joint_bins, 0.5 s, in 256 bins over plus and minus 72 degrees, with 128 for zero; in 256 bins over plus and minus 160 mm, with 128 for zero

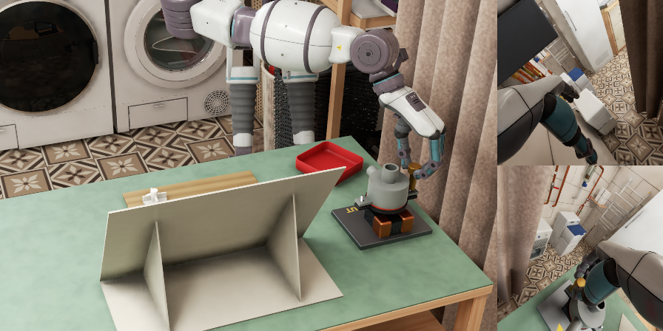R joints 93 13 -80 72 61 -57 22, 849 157 139, 1 -1 -100, 77 63 0, 17, tips 23 39 152, 33 76 154, 8 77 154. L joints 35 46 37 87 49 -95 -27, 572 775 199, 0 0 -100, -100 0 0, 119, tips 21 13 152, 30 -130 154, 6 -130 154. Torso joints 514. Camera 2231 -368 1035, -84 11 -53, 12 99 2

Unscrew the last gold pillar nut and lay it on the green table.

128 119 138 99 179 116 28 4 128 128 128 129 127 128 128 128 128 128 128 128 128 128 128 128 255 128 128 128 128 128 128 128 128 128 128
